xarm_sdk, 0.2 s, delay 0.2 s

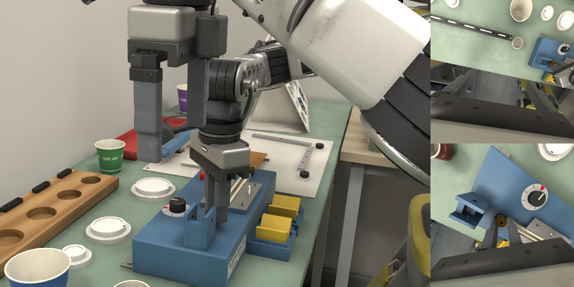R 331 149 906, 0 1 -100, 71 -71 -1, 21. L 302 394 1112, 0 0 -100, 0 -100 0, 110. Base. Camera 122 837 1261, 28 -90 -32, -95 -31 4
right.set_servo_cartesian([330.7, 148.5, 905.6, -179.6, -0.1, 45.1])
right.set_gripper_position(161)
left.set_servo_cartesian([302.3, 393.5, 1112.3, 179.9, 0.0, 0.1])
left.set_gripper_position(850)
base.move(0.0, 0.0, 0.0)

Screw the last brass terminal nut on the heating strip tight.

right.set_servo_cartesian([331.2, 148.4, 905.7, -179.7, -0.1, 45.9])
right.set_gripper_position(277)
left.set_servo_cartesian([302.6, 393.3, 1112.3, 179.9, 0.0, 0.1])
